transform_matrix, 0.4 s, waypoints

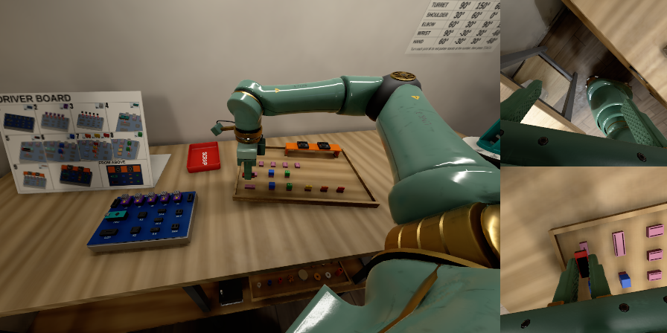R 480 -275 76, 1 0 -100, 75 -66 0, 15. L 451 359 237, 0 0 -100, 0 -100 0, 110. Base. Head -38 40. Camera 182 -52 412, 61 -47 -64, -61 -79 0
right matrix: 0.657 0.754 0.006 0.480 0.754 -0.657 0.003 -0.275 0.006 0.003 -1.000 0.076; gripper: 0.015
left matrix: 1.000 0.001 -0.001 0.451 0.001 -1.000 0.000 0.359 -0.001 0.000 -1.000 0.237; gripper: 0.110
base: 0.000 0.000 0.000
head: -0.657 0.696

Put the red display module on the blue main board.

right matrix: 0.607 0.794 0.001 0.508 0.794 -0.607 -0.002 -0.123 -0.001 0.002 -1.000 0.088; gripper: 0.000
left matrix: 1.000 0.001 0.000 0.452 0.001 -1.000 0.000 0.359 0.000 0.000 -1.000 0.237
